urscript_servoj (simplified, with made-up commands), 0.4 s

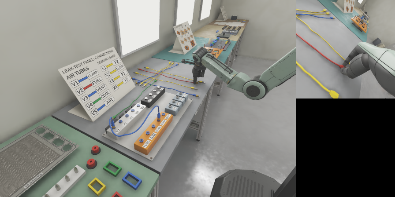R joints 16 22 89 -33 -95 60, 611 -258 870, 0 1 -100, 11 -99 -1, 0, tips 19 41 149, 22 66 151, 8 53 80, -14 50 71. Torso joints 664. Base. Camera 330 808 1410, 45 -70 -55, -85 -53 -2
servoj([0.2759, 0.3772, 1.5602, -0.5797, -1.6496, 1.0481])
rq_move(255)
set_thumb([0.019, 0.041, 0.149])
set_index([0.022, 0.066, 0.151])
set_middle([0.008, 0.053, 0.080])
set_ring([-0.014, 0.050, 0.071])
set_torso([0.664])
set_base([0.000, 0.000, 0.0000])

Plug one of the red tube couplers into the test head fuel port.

servoj([0.2875, 0.2238, 1.7885, -0.6071, -1.7495, 1.0640])
rq_move(254)
set_thumb([0.020, 0.047, 0.147])
set_index([0.023, 0.060, 0.149])
set_middle([0.008, 0.054, 0.078])
set_base([0.000, 0.000, -0.0001])
